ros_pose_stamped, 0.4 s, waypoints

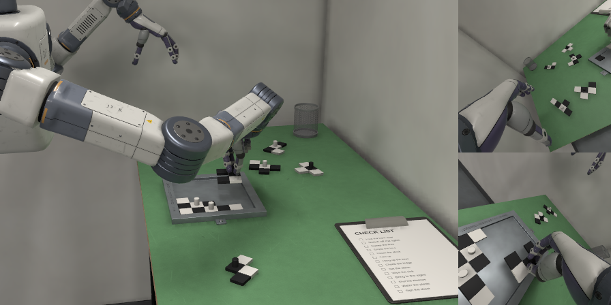R 552 61 875, 0 1 -100, -31 95 1, 5, tips 16 36 124, 24 55 125, 7 56 126, -10 42 58, -22 41 53. L 395 465 1073, 0 0 -100, -100 0 0, 96, tips 15 12 123, 21 -106 124, 4 -106 125, -13 -107 122, -28 -104 102. Base. Camera 265 -1307 1432, 18 92 -35, 98 -20 0
right_pose: {position: {x: 0.5516, y: 0.0606, z: 0.8745}, orientation: {x: -0.159, y: 0.987, z: 0.004, w: 0.003}}
right_gripper: {position: 0.0055}
right_thumb: {thumb_x: 0.0156, thumb_y: 0.0355, thumb_z: 0.1238}
right_index: {index_x: 0.0239, index_y: 0.0555, index_z: 0.1250}
right_middle: {middle_x: 0.0067, middle_y: 0.0565, middle_z: 0.1255}
right_ring: {ring_x: -0.0102, ring_y: 0.0419, ring_z: 0.0577}
right_little: {little_x: -0.0216, little_y: 0.0406, little_z: 0.0526}
left_pose: {position: {x: 0.3945, y: 0.4651, z: 1.0729}, orientation: {x: -0.707, y: 0.707, z: 0.001, w: 0.000}}
left_gripper: {position: 0.0960}
left_thumb: {thumb_x: 0.0150, thumb_y: 0.0120, thumb_z: 0.1231}
left_index: {index_x: 0.0211, index_y: -0.1056, index_z: 0.1242}
left_middle: {middle_x: 0.0040, middle_y: -0.1062, middle_z: 0.1253}
left_ring: {ring_x: -0.0126, ring_y: -0.1069, ring_z: 0.1215}
left_little: {little_x: -0.0281, little_y: -0.1044, little_z: 0.1022}
base: {forward: 0.0000, left: 0.0000, turn_left: 0.000}

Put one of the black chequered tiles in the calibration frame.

right_pose: {position: {x: 0.5625, y: 0.0816, z: 0.8487}, orientation: {x: -0.215, y: 0.977, z: 0.004, w: 0.004}}
right_gripper: {position: 0.0000}
right_thumb: {thumb_x: 0.0160, thumb_y: 0.0413, thumb_z: 0.1221}
right_index: {index_x: 0.0233, index_y: 0.0529, index_z: 0.1241}
right_middle: {middle_x: 0.0064, middle_y: 0.0529, middle_z: 0.1241}
right_ring: {ring_x: -0.0103, ring_y: 0.0421, ring_z: 0.0573}
right_little: {little_x: -0.0212, little_y: 0.0406, little_z: 0.0526}
left_pose: {position: {x: 0.3944, y: 0.4652, z: 1.0729}, orientation: {x: -0.707, y: 0.707, z: 0.000, w: 0.000}}
base: {forward: 0.0000, left: -0.0001, turn_left: 0.000}
